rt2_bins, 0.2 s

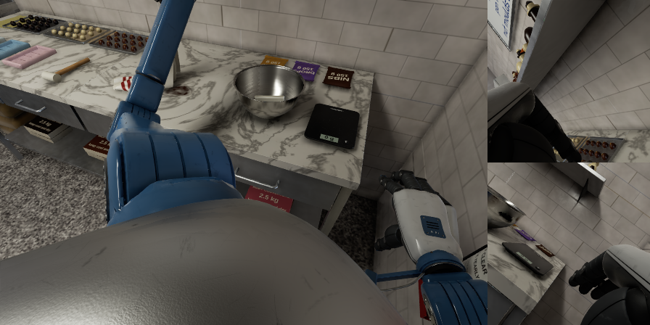R 525 244 58, 33 46 -82, 47 67 57, 136, tips 21 -15 175, 30 149 177, 6 149 178, -18 150 173, -40 147 146. L 233 1172 284, -11 57 -82, 13 -80 -58, 0, tips 21 -55 178, 25 -75 179, 9 -64 89, -14 -61 79, -31 -59 72. Camera 84 79 593, 26 62 -74, 92 -38 0

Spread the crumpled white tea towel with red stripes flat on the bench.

0 128 128 128 128 128 128 0 128 128 128 128 128 128 128 128 128 128 128 128 128 128 128 153 117 102 121 127 116 255 128 128 128 128 128 128 128 128 128 128 128 128 128 128 128
